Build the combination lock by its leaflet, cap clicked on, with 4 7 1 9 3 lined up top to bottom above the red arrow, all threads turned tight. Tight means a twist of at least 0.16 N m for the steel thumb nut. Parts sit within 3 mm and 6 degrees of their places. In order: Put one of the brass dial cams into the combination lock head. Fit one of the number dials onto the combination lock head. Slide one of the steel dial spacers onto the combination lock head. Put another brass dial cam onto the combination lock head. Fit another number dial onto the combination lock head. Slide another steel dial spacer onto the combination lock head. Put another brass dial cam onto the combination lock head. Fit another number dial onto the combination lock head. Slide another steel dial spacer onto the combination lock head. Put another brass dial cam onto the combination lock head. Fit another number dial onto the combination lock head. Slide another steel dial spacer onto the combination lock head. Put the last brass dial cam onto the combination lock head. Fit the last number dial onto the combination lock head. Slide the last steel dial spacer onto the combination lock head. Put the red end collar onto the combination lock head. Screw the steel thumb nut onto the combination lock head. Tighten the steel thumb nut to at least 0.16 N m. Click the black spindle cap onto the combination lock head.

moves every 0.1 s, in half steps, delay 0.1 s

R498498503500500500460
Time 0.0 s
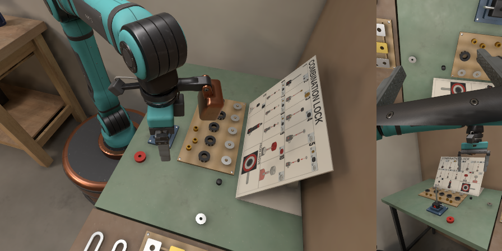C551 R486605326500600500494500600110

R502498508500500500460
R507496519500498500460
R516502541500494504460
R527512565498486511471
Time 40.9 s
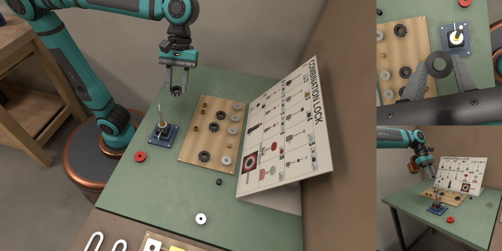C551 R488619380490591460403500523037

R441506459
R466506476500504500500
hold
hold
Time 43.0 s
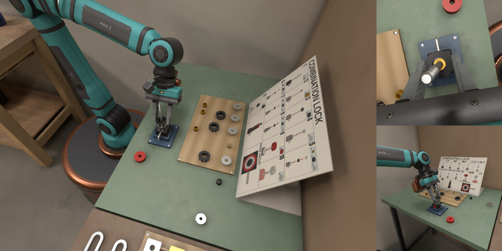C551 R477645371488591460404500529037

hold
R498506499500500500513
hold
hold
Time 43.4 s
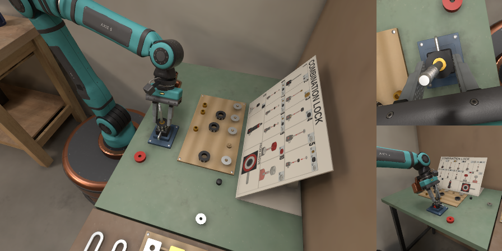C551 R477647371488591460404500529050

hold
R497496501
R497486501
R497470501500500500494
R497442501500498500500
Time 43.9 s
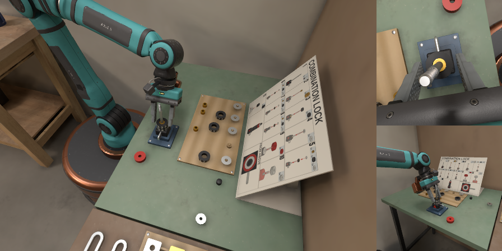C551 R477647371488591460404500529049

R499414502500496500500
R497390501500492500500
R501378498500490500500
R514384490500488500500
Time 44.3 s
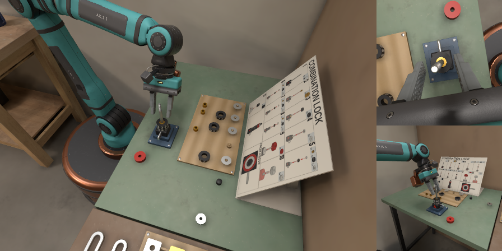C551 R477634372489591460404500526044

R535400480500486500500
R565426461500484500500
R592450445498484499500
R612478434497482501500
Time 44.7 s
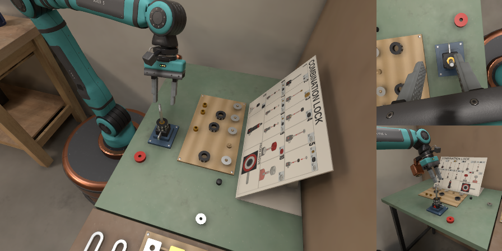C551 R483618368492591459402500519044

R621498431497482501500
R624518430500482500500
R621532431500482500500
R616548435500482500500
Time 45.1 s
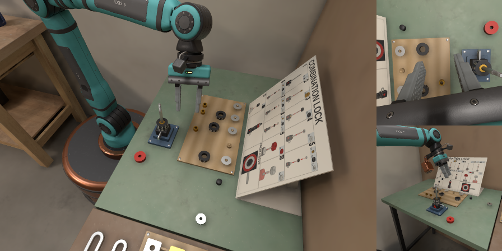C551 R502618358496591458400499509044

R611562436498482499500
R602576442498482499500
R594590447499480497500
R579606456499480497500
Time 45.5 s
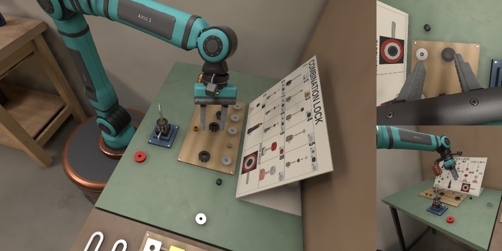C551 R519628348499591458400499500044

R566616464499482497500
R548618474498484499500
R532612483498486499500
R517590492
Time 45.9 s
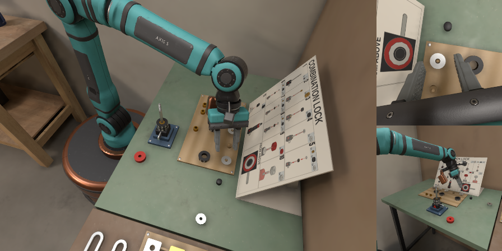C551 R530646342504591458400500491044

R507564497
R502536501
hold
hold
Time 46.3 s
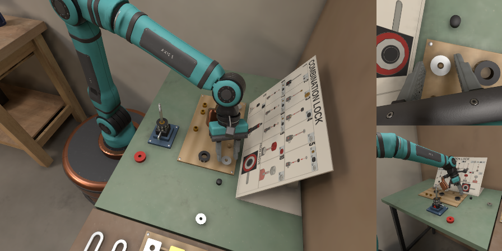C551 R532657341505591458401500487044

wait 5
R499496502
hold
hold
R499510502
R499522502
R499524502
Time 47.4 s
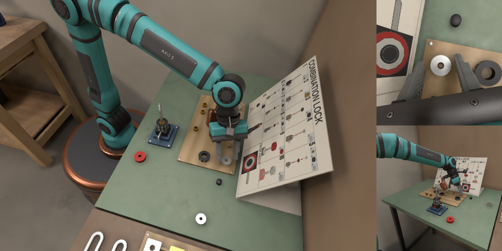C551 R532657341505591458401500487044

hold
hold
hold
R496498502500500500484
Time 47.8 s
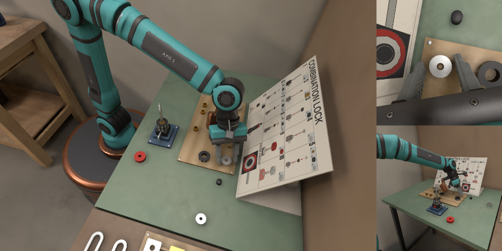C551 R532661341505591458401500487044

hold
hold
R499496502
R499494502
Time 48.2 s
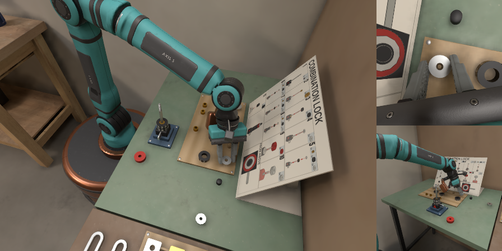C551 R532661341505591458401500487033

R499484502500500500493
R496468502
R492436505500500500504
R486408507
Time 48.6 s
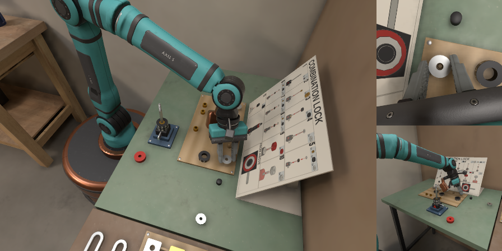C551 R532658341505591458401500487033

R470384516
R451374528
R432378539
R414386549
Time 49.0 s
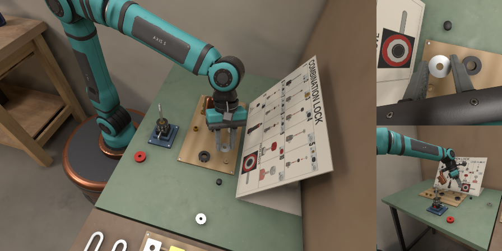C551 R527642343505591458401500487033

R399402556
R389416561
R381430566
R377442568
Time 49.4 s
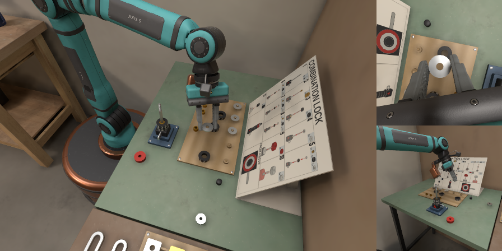C551 R512626352506591458401500487033

R373458571
R371470571
R374484569
R384494565
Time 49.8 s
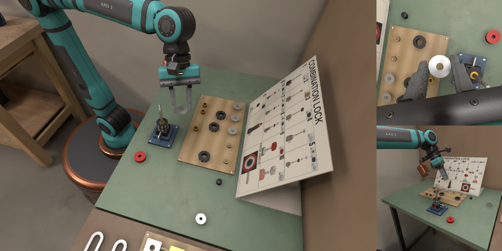C551 R492620362506591458401500487033

R408502550
R434508536
R463506521
hold
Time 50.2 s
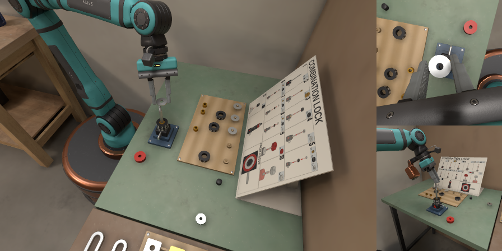C551 R478620370505591458401500487033

hold
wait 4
R497500498
hold
hold
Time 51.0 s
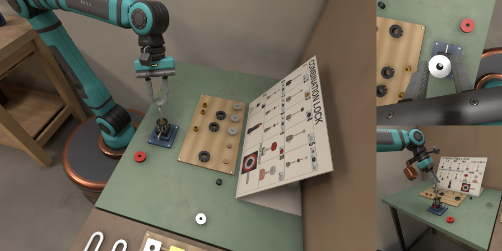C551 R477621371505591458401500487033

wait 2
R498506499
R498514499
R498524499
R498534499
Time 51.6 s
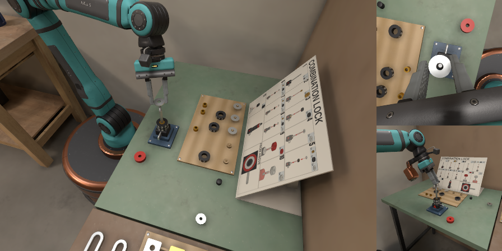C551 R477622371505591458401500487033

R498550499
R498568499
R497586501
R497594501
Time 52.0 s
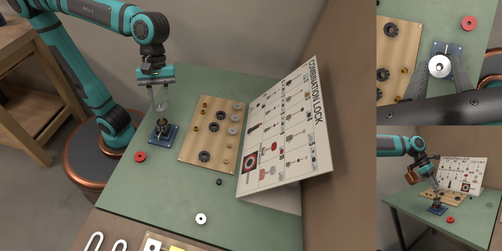C551 R477629371505591458401500488033

R497582501
R499562502
R499534502
R499516502
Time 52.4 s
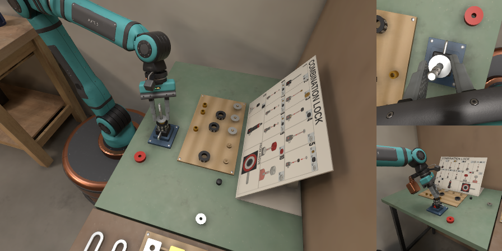C551 R477642371505591458401500487033

hold
hold
hold
R498498499500500500511
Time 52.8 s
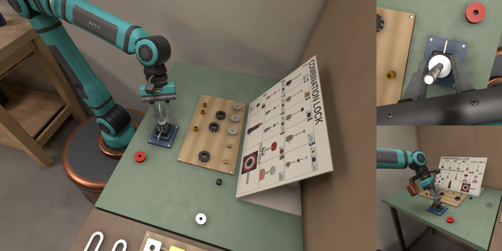C551 R477644371505591458401500487033

hold
hold
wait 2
R497488501
R497474501500500500485
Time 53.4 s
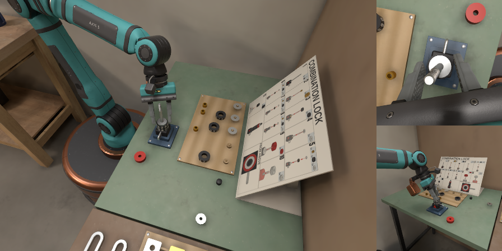C551 R477644371505591458401500487044

R498444499
R498418499
R500392500
R503380502
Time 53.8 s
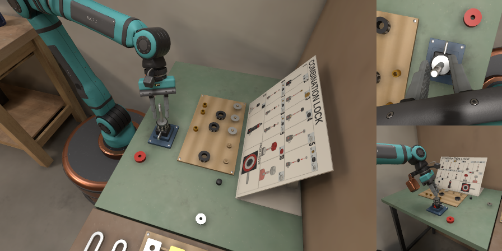C551 R477636371505591458401500487029

R519386503506500499500
R541406507512500500500
R571446512519500503500
R595488519524500504500
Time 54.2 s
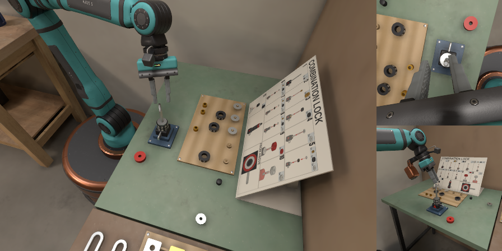C551 R480619372505592461401500487029

R606534521527500503500
R601568520528500504500
R586596518529500502500
R571612515531500503500
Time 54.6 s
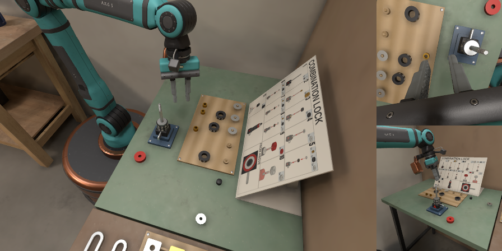C551 R496624375503597474401500487029

R555624511531500503500
R540628509531500503500
R527624506528500501500
R516612505523500501500
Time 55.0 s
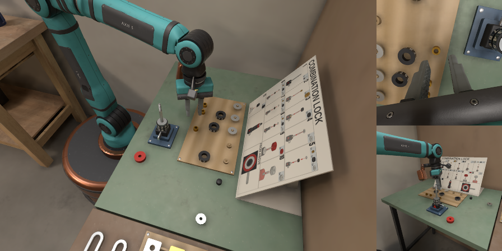C551 R505643376500600491401499487029

R508588503516500501500
R502562504
R499534502
hold
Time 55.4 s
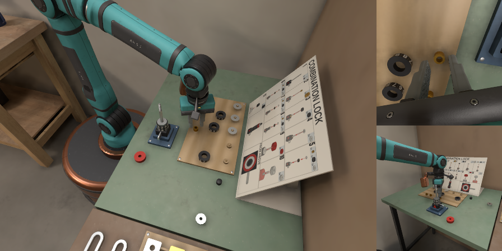C551 R507657377500600500401500487029

hold
hold
R499498502
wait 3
R497512501
R497524501
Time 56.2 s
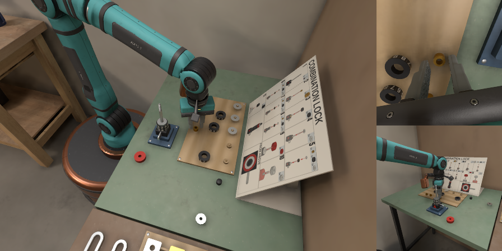C551 R507658377500600500401500487029

R497524501
hold
R499504502
hold
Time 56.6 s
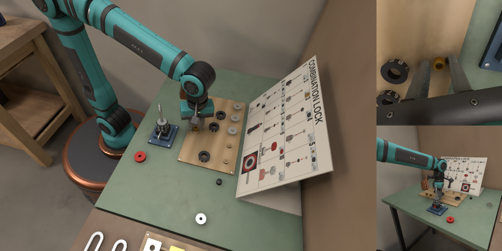C551 R507662377500600500401500487029

R499498502501500498484
hold
hold
R497498501500500500500
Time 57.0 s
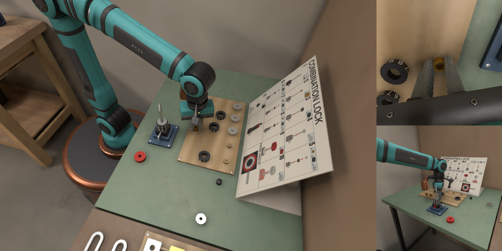C551 R507662377500600500401500487017

R499496502
R499486502500500500494
R499468502
R494438501
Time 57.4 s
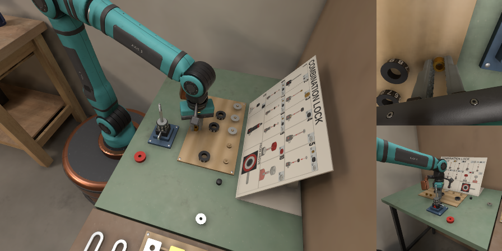C551 R507661377500600500401500487017

R490408501
R482382498
R472366496
R457362493
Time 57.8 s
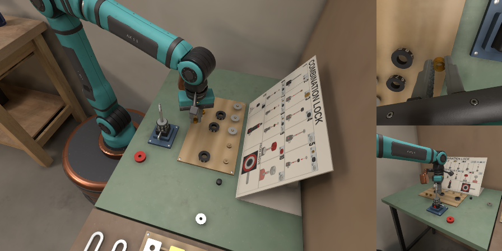C551 R506648377500600500401501487017

R439364491
R419376488
R402392486
R388422485499500502500
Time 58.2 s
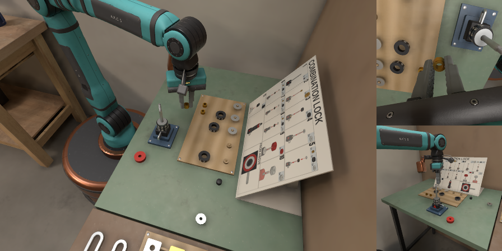C551 R496627375501600501401501487017

R387452484
R404480486
R430498490
R459504493
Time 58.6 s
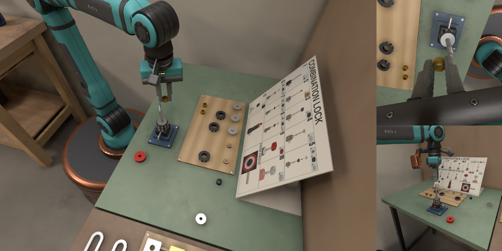C551 R480619372501600500401501487017

R481504497
R491502499
hold
hold
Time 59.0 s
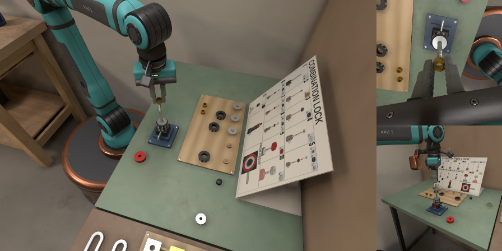C551 R477620372500600500401500487017

hold
R498506499
R498514499
R498524499
R498532499
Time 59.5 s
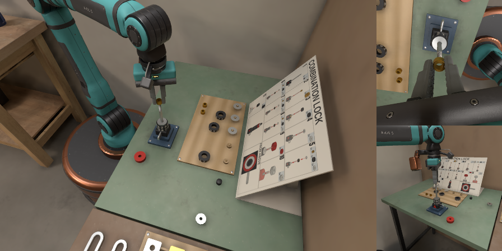C551 R477621372500600500401500487017

R497548501
R497566501
R497586501
R497594501
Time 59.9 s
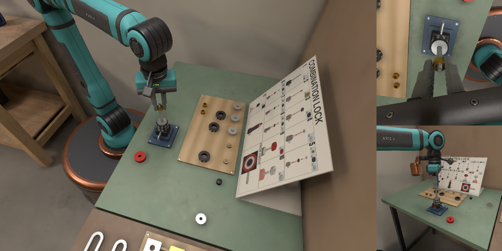C551 R477629372500600500401500487017

R497582501
R497562501
R497534501
hold
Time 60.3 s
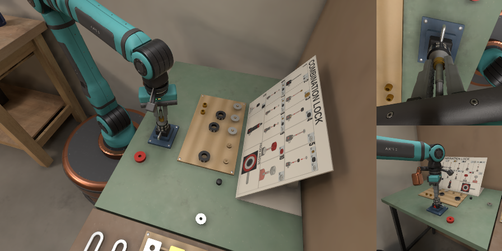C551 R477642372500600500401500487017

hold
hold
hold
R499500502500500500512
hold
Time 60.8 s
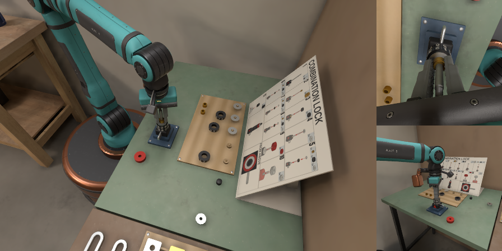C551 R477643372500600500401500487017

hold
R498498499
R498490499500500500521
R498480499
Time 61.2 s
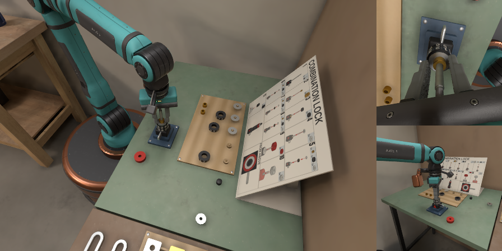C551 R477644372500600500401500487039

R497456501
R497428501
R497406501500498500500
R499398502500496500500
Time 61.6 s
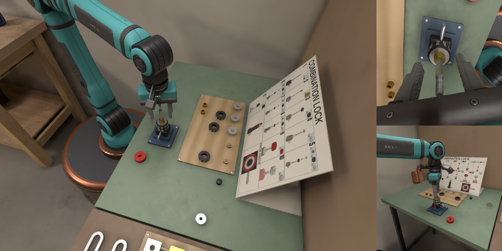C551 R477637372500600500401500487050

R509410494
R525434483500496500500
R549466465500496500500
R573498447500494500500
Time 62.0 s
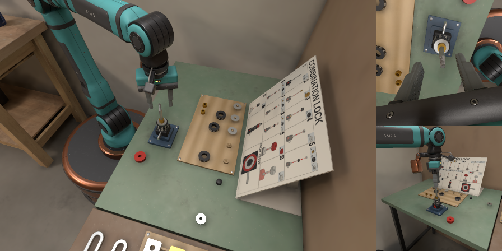C551 R479623370500600500401500485050

R590526434500494500500
R599548428500494500500
R599566431500494500500
R596576433501494498500
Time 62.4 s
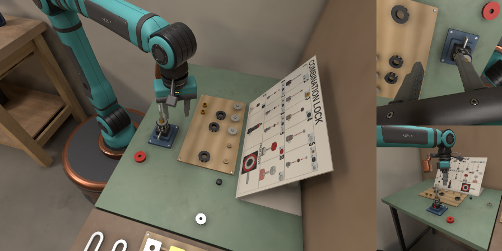C551 R493627360499600500402499482050

R590588439499494497500
R580598442499494497500
R568604454498494499500
R553606463498494499500
